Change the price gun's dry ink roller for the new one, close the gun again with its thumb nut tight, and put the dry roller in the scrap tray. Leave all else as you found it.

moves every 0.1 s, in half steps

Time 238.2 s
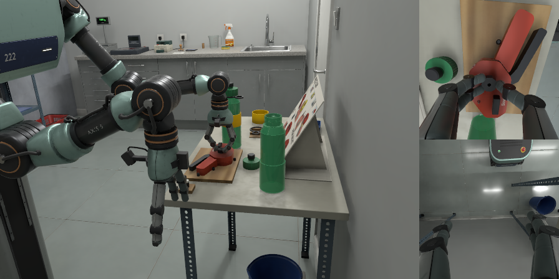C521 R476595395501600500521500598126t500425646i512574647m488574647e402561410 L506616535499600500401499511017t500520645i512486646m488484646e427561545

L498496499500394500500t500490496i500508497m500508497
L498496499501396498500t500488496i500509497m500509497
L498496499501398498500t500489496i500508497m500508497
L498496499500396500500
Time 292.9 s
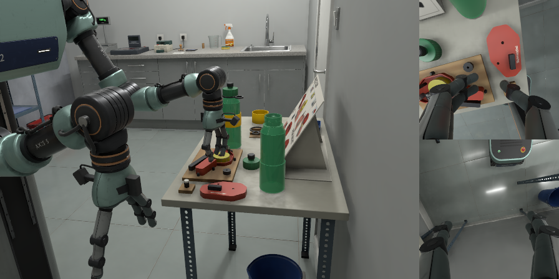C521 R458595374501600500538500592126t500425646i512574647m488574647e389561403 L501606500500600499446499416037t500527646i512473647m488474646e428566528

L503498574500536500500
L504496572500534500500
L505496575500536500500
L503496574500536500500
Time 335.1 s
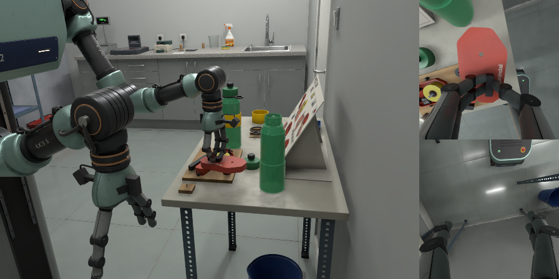C521 R458595374501600500538500592126t500425646i512574647m488574647e389561403 L501604491501600499443499418008t500514645i512489646m488489646e427565519

L500492551499536502500
L498494550499536502500
L501496549500536500500
L502494548500536500500
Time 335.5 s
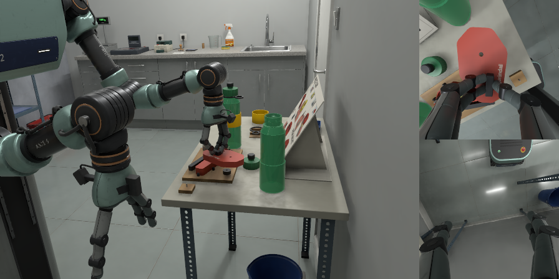C521 R458595374501600500538500592126t500425646i512574647m488574647e389561403 L502603502500600499423499437008t500514645i512489646m488489646e429565530

L501492549500536500500
L501494549500536500500
L502494548500536500500
L502496548500536500500
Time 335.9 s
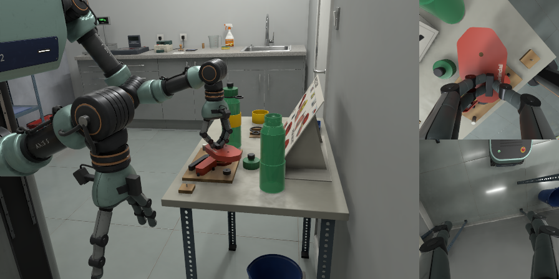C521 R458595374501600499538500592126t500425646i512574647m488574647e389561403 L502602512499600499408499461008t500514645i512489646m488489646e430564540

L501498549501536498500
L500498551501536498500
L498498550500534500500
L498498550500536500500
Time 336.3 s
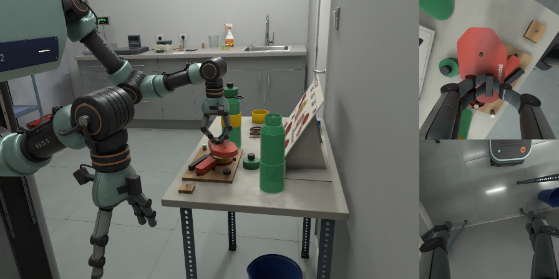C521 R458595374501600500538500592126t500425646i512574647m488574647e389561403 L503602523499600499401499487008t500514645i512489646m488489646e429562551

L501498549500536500500
L501498549498534499500
L500498551500536500500
L501498549500530500500
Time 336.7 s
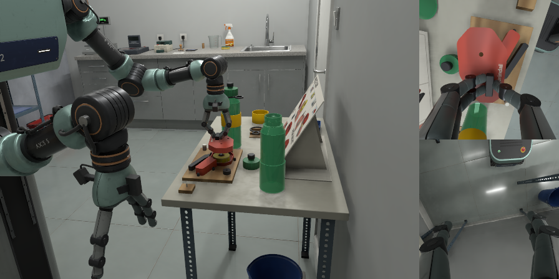C521 R458595375501600499538500592126t500425646i512574647m488574647e389561403 L503602534499600499401499514008t500514645i512489646m488489646e429557562

L501498549500522500500
L501498549500512500500
L499498548
L499508541
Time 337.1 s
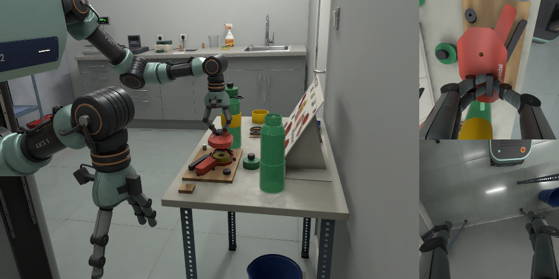C521 R458595375501600499538500592126t500425646i512574647m488574647e389561403 L504603545499600499402499522008t500514645i512489646m488489646e429552571

L498518531
L497524517
L497526505
L498524499
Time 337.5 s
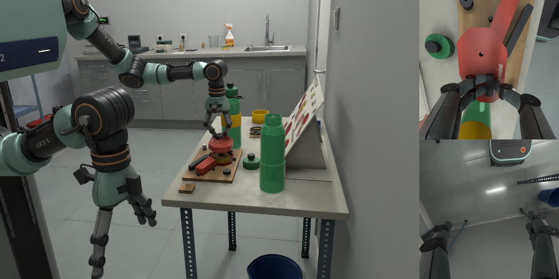C521 R458595375501600499538500592126t500425646i512574647m488574647e389561403 L504609548499600499402499522008t500514645i512489646m488489646e428552572

L498518499
L497510501
L497504501
L498500499
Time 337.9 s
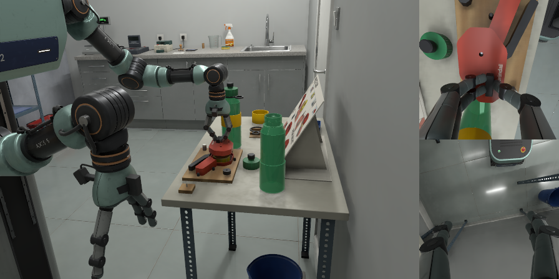C521 R458595375501600499538500592126t500425646i512574647m488574647e389561403 L504612549499600499402499521008t500514645i512489646m488489646e427553571

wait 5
L497496498
hold
L497498498
hold
hold
L498498499500502500500
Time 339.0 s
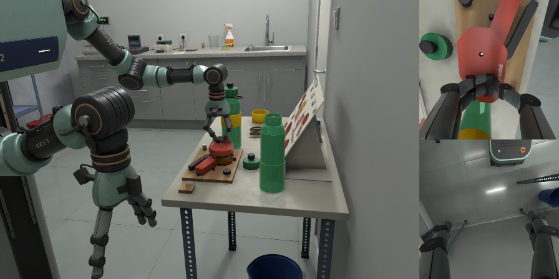C521 R458595375501600499538500592126t500425646i512574647m488574647e389561403 L504612548499600499402499521008t500514645i512489646m488489646e427553571

L499502497500504500500
L499504497501504498500
L500502500501504498500
L499500502
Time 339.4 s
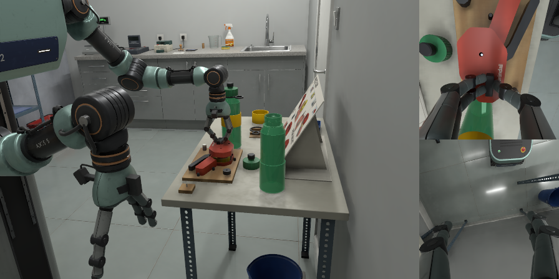C521 R458595375501600499538500592126t500425646i512574647m488574647e389561403 L505613548499600499403499524008t500514645i512489646m488489646e427554570

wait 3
L497498501
hold
L496500500
L496502500
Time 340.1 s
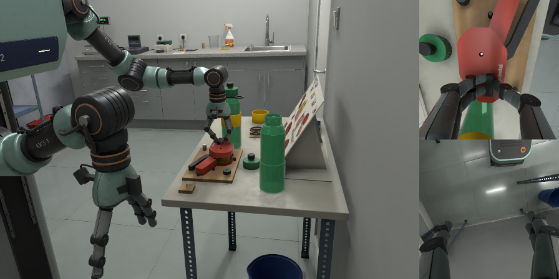C521 R458595375501600499538500592126t500425646i512574647m488574647e389561403 L505613548499600499403499525008t500514645i512489646m488489646e427554570

L498502499
L498502499
L498502499
L497502498
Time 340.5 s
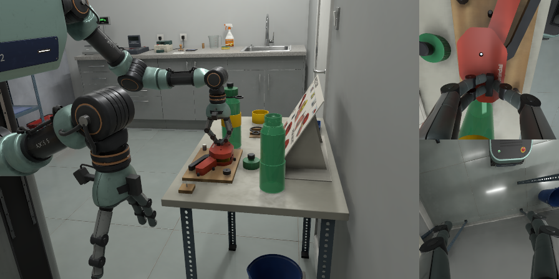C521 R458595375501600499538500592126t500425646i512574647m488574647e389561403 L505614548499600500403499525008t500514645i512489646m488489646e427554569

L497502498
L498502499
L498502499
L498502499
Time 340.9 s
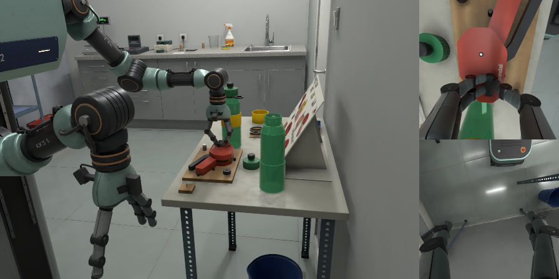C521 R458595375501600499538500592126t500425646i512574647m488574647e389561403 L505615548499600499403499525008t500514645i512489646m488489646e427555569

hold
L498500499
L498500499
L496502500
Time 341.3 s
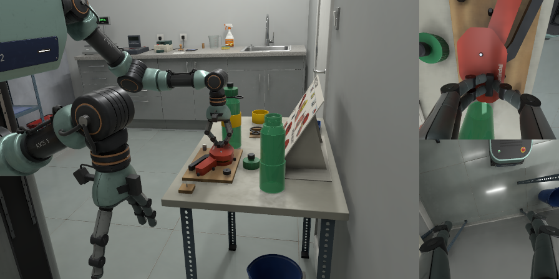C521 R458595375501600499538500592126t500425646i512574647m488574647e389561403 L505616548499600499403499525008t500514645i512489646m488489646e427555568

L496502500
L498502499t500478489m500521490
L498502499
hold
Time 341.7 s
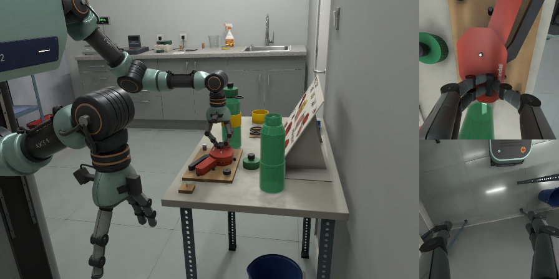C521 R458595375501600499538500592126t500425646i512574647m488574647e389561403 L505617548499600499403499525008t500514645i512489646m488489646e427555568

L498500499
L497502501
L496502500
L496502500
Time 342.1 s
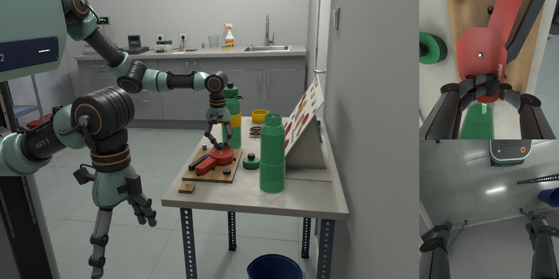C521 R458595375501600499538500592126t500425646i512574647m488574647e389561403 L505618548499600499403500525008t500514645i512489646m488489646e427555568

hold
L498496499
hold
hold
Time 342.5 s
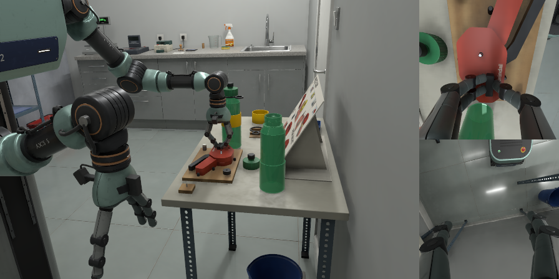C521 R458595375501600499538500592126t500425646i512574647m488574647e389561403 L505618548499600499403500525008t500514645i512489646m488489646e427555568

L497498501
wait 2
Lt500486494i500511496m500513495
Lt500498499i500502499m500502499
Lt500501500i500499500m500499500
Lt500502500i500497500m500497500
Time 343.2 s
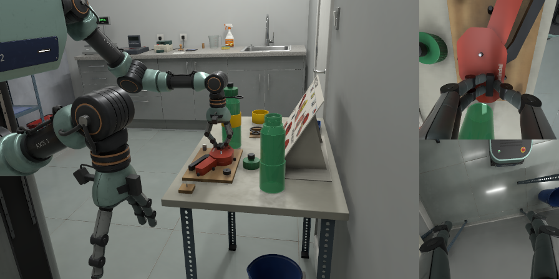C521 R458595375501600499538500592126t500425646i512574647m488574647e389561403 L505618548499600499403500525012t500516645i512487646m488487646e427555568

Lt500503500i500497500m500497500
Lt500506500i500493500m500493500
Lt500508500i500492500m500492500
Lt500505500
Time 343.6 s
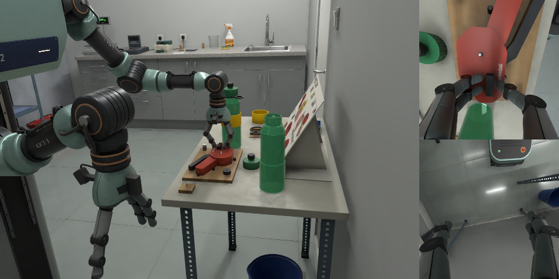C521 R458595375501600499538500592126t500425646i512574647m488574647e389561403 L505618548499600499403499525025t500523645i512480646m488480646e427555568

hold
Lm500498500
hold
L497496498
L497492498
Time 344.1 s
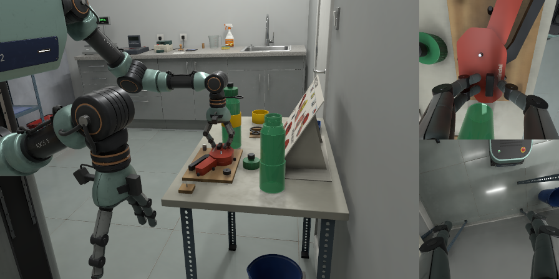C521 R458595375501600499538500592126t500425646i512574647m488574647e389561403 L505618548499600499403499525029t500523645i512478646m488478646e427555568

L497486501
L497480501
L497472498
L497472498
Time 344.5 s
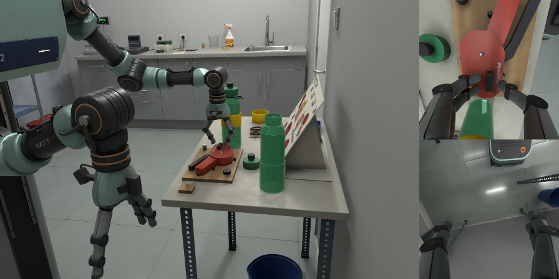C521 R458595375501600499538500592126t500425646i512574647m488574647e389561403 L505613548499600499403500525029t500523645i512478646m488478646e427554569

L497482501
L497494501
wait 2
L497496498t500504500i500496500m500496500
L498494496
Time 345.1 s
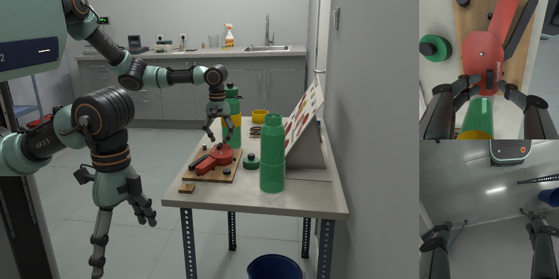C521 R458595375501600499538500592126t500425646i512574647m488574647e389561403 L505612548499600499403499525030t500524645i512477646m488477646e427553570

L499492495
L498488492500498500500
L498486487500492500500
L500484484500484500500i500499500
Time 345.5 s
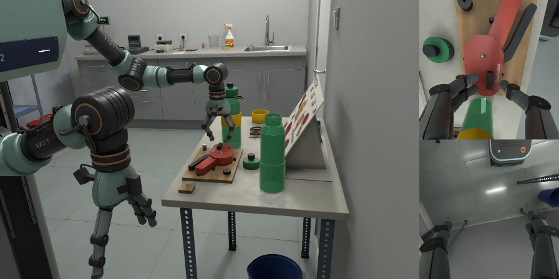C521 R458595375501600499538500592126t500425646i512574647m488574647e389561403 L505610546499600499402499522036t500527645i512474646m488474646e428554570

L499484481500476500500
L500488477500470500500
L500494472500468500500
L501498470500466500500
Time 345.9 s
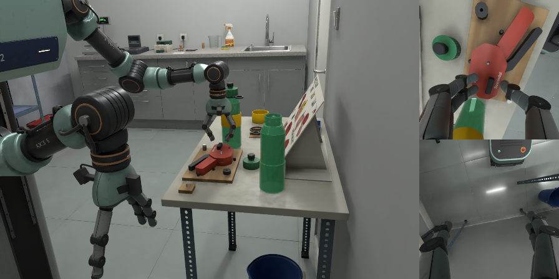C521 R458595375501600499538500592126t500425646i512574647m488574647e389561403 L505608542499600499400499501037t500527645i512473646m488474646e429555566

L502500469500466500500
L502500469500466500500
L502498469500466500500
L503498472500466500500
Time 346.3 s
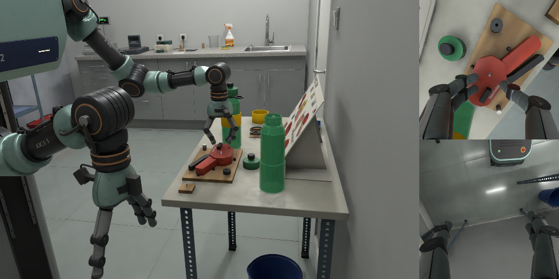C521 R458595375501600499538500592126t500425646i512574647m488574647e389561403 L507609535499600499403499475037t500527645i512473646m488474646e430558560

L501500470500466500500
L499500469500466500500
L501500470500466500500
L504500470500464500500
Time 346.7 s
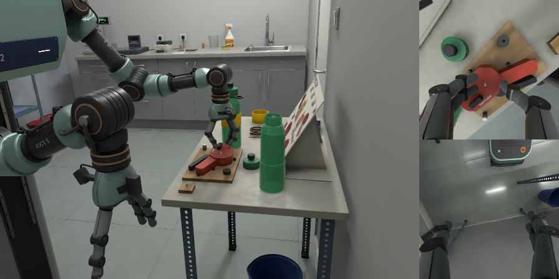C521 R458595375501600499538500592126t500425646i512574647m488574647e389561403 L508609529499600499413499450037t500527645i512473646m488474646e431560553

L504500470501466498500
L501500470501466498500
L498500471500466500500
L501500470500466500500
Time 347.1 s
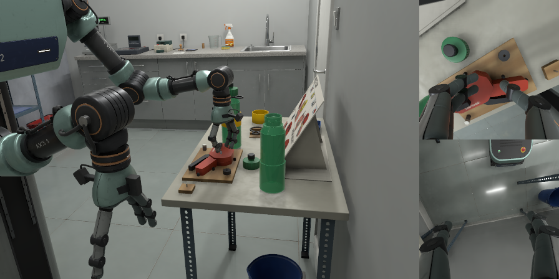C521 R458595374501600499538500592126t500425646i512574647m488574647e389561403 L509610522500600499430499429037t500527645i512473646m488474646e432561547

L501500470500466500500
L502500469500466500500
L503502472500466500500
L501502470500466500500
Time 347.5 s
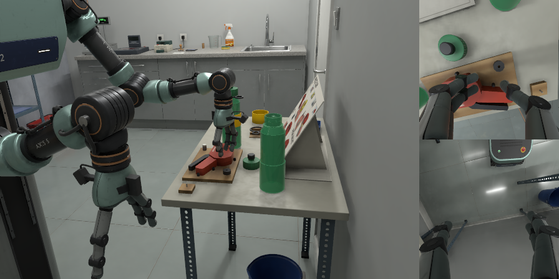C521 R458595374501600499538500592126t500425646i512574647m488574647e389561403 L510611516500600499450499413037t500527645i512473646m488474646e433562541

L500506472500466500500
L501512475500466500500
L499518481500468500500
L498522487499474497500
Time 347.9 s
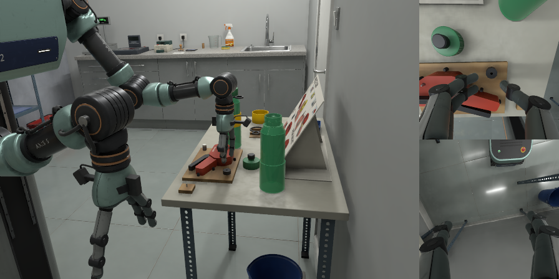C521 R458595374501600499538500592126t500425646i512574647m488574647e389561403 L510614511499600499474499403037t500527645i512473646m488474646e434563535

L498520492499486497500
L496518495500496500500
L498514496
L499512497
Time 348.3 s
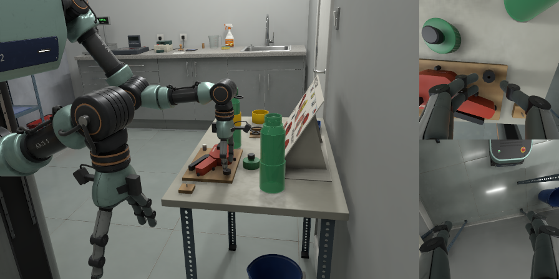C521 R458595374501600499538500592126t500425646i512574647m488574647e389561403 L510618510500600499480499402037t500527645i512473646m488474646e433563534

L498506499
hold
hold
L497498501
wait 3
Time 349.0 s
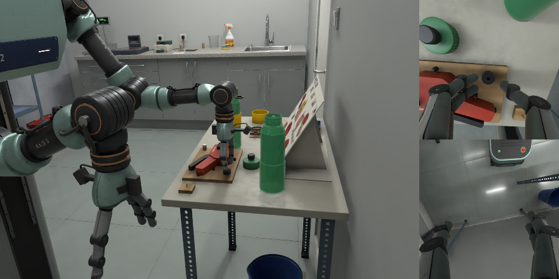C521 R458595374501600499538500592126t500425646i512574647m488574647e389561403 L510619509500600499480499402037t500527645i512473646m488474646e433563534

hold
hold
L499498502
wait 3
L497500501t500498500i500501500m500502500
L497504501t500491498i500507499m500507499
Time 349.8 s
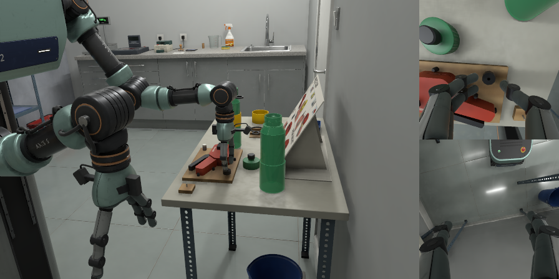C521 R458595374501600499538500592126t500425646i512574647m488574647e389561403 L510619510500600499480499402036t500527645i512473646m488474646e433563534

L499508502t500496499i500503499m500503499
L500510500t500501500i500501500m500500501
L501508498t500504501i500498501m500498501
L500508500m500498501
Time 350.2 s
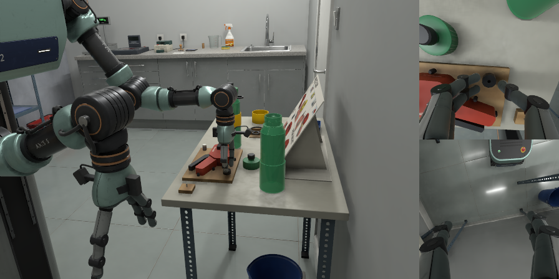C521 R458595374501600499538500592126t500425646i512574647m488574647e389561403 L510622510500600499480499402031t500525645i512476646m488476647e433563533

L500508500501500498500
L498508499
L498510499
L497510501
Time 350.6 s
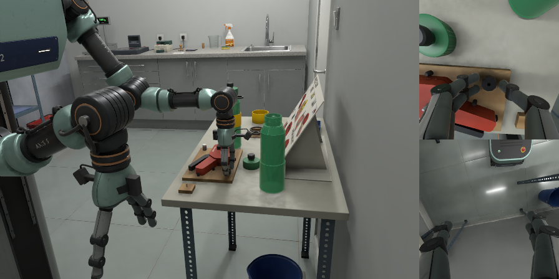C521 R458595374501600499538500592126t500425646i512574647m488574647e389561403 L511624510501600499480499402033t500525645i512475647m488476647e433563533

L497506501
L498502499
L498500499
L497500501
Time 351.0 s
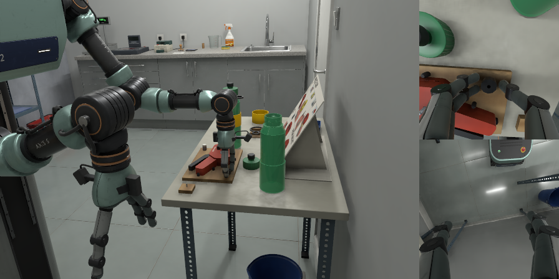C521 R458595374501600499538500592126t500425646i512574647m488574647e389561403 L511626510501600499480499402033t500525645i512475647m488476647e433563532

hold
hold
L497496501t500499500i500502500m500502500
Lt500496500i500505500m500505500
L497496501i500505500
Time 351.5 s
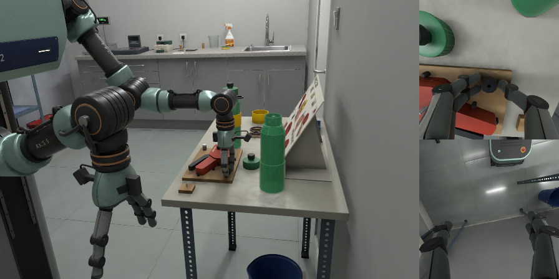C521 R458595374501600499538500592126t500425646i512574647m488574647e389561403 L510626510501600499480499402028t500523645i512478647m488479647e433563532

Lt500496500i500505500m500505500
Lt500496500i500505500m500505500
Lt500496500i500505500m500505500
Lt500499500i500505500m500506500
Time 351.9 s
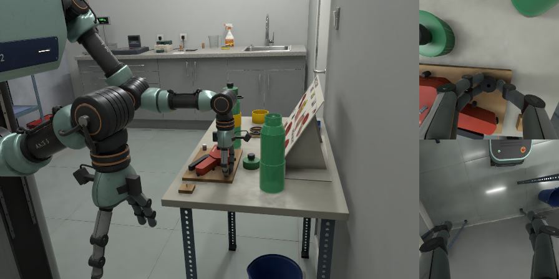C521 R458595374501600499538500592126t500425646i512574647m488574647e389561403 L510625510501600499480499402020t500520646i512483647m488483647e433563533

Li500501500m500502500
Lt500492498i500505498m500506498
Lt500484494i500510496m500510495
Lt500480491i500514494m500514493
Lm500514494
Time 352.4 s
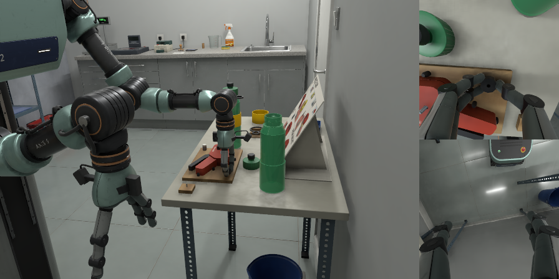C521 R458595374501600499538500592126t500425646i512574647m488574647e389561403 L510626510501600499480499402017t500518645i512485646m488484646e433563533

Lt500482492i500515494m500516494
L497494501
L497490501
L497486501
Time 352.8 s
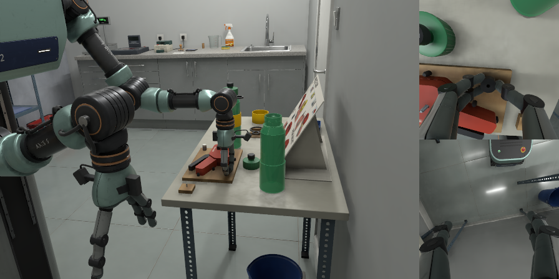C521 R458595374501600499538500592126t500425646i512574647m488574647e389561403 L510625510501600499480499402016t500518644i512485646m488484646e433563533

L496480500
L497472498500494500500
L498468499500486500500
L498466503500476500500
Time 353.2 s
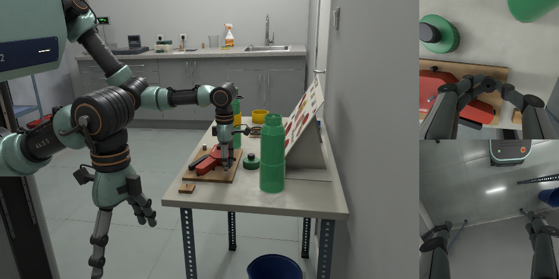C521 R458595374501600499538500592126t500425646i512574647m488574647e389561403 L510620510501600499485499401016t500518644i512485646m488484646e433563533

L496464507500470500500
L496466511500468500500
L494470518500466500500
L493476524500466500500
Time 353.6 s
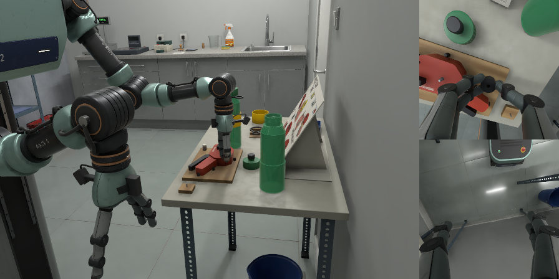C521 R458595374501600499538500592126t500425646i512574647m488574647e389561403 L510613512501600499509499400016t500518644i512485646m488484646e433563537

L493482528499466502500
L493484531499466502500
L492486533500466500500
L492488530500466500500
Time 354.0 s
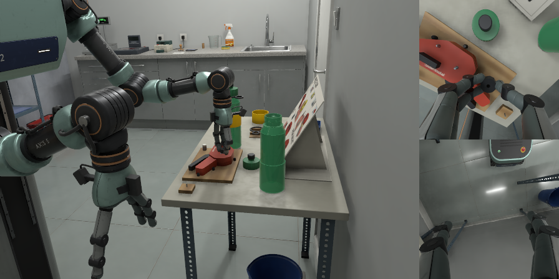C521 R458595374501600499538500592126t500425646i512574647m488574647e389561403 L508609519501600499535499406016t500518644i512485646m488484646e432562543

L492488530500466500500
L492486530500468500500
L490488533500468500500
L490488533500468500500
